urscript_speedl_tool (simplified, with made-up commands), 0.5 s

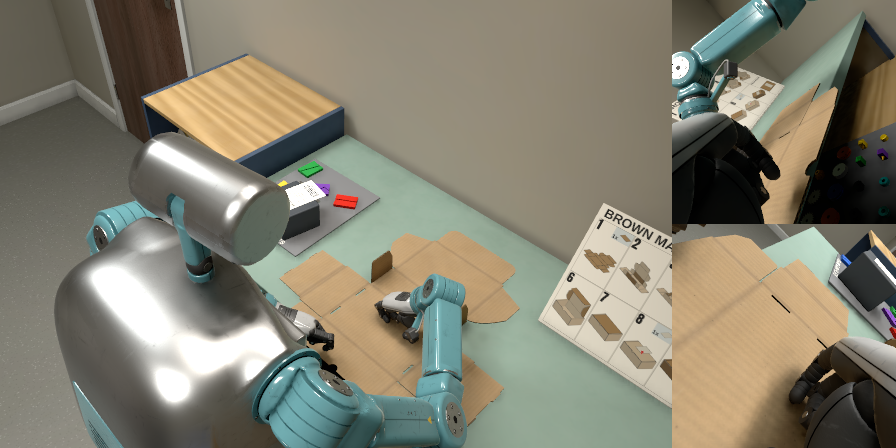R 132 1148 908, 3 100 -1, -66 3 75, 27, tips 16 17 106, 16 75 106, 6 44 74. L -48 1132 838, 40 91 -8, -89 41 19, 28, tips 16 -17 106, 16 -76 108, 6 -44 75. Base. Camera 1146, 0 67 74, 100 0 0

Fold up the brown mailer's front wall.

right: speedl(in_tool([0.000, 0.000, 0.000, 0.00, 0.00, 0.00]), a=5)
right: rq_move(176)
right: set_thumb([0.000, 0.000, 0.000])
right: set_index([0.000, 0.004, 0.002])
right: set_middle([0.000, 0.000, 0.000])
left: speedl(in_tool([-0.013, 0.006, 0.036, 0.04, 0.00, 0.00]), a=5)
left: rq_move(182)
left: set_thumb([0.000, 0.000, 0.000])
left: set_index([0.000, 0.000, 0.000])
left: set_middle([0.000, 0.000, 0.000])
set_base([0.000, 0.000, 0.000])
